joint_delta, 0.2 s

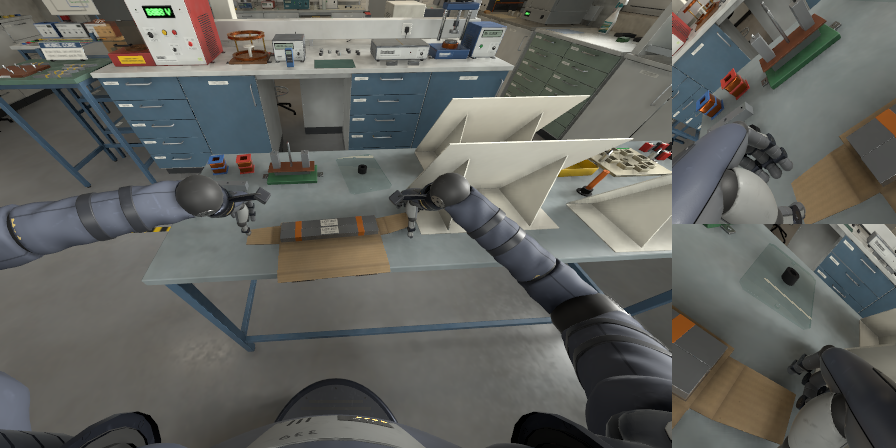R joints 43 40 -42 105 36 -79 37, 584 -204 23, 0 0 -100, 99 11 0, 70, tips 15 -12 123, 15 104 124, 6 44 74, -10 41 66, -21 39 60. L joints 86 58 -97 117 -132 69 -105, 536 238 54, 0 0 -100, -99 -11 0, 34, tips 15 -22 125, 21 -71 126, 4 -71 126, -13 -72 122, -27 -74 110. Torso joints 669. Base. Head 0 49. Camera 128 0 518, 66 0 -75, 0 -100 0

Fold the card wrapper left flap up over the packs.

R500500500500500500500485t500510501i500488501m500500500r500500500l500500500 L500500500500500500500499t500500500i500500500m500500500r500500500l500500500
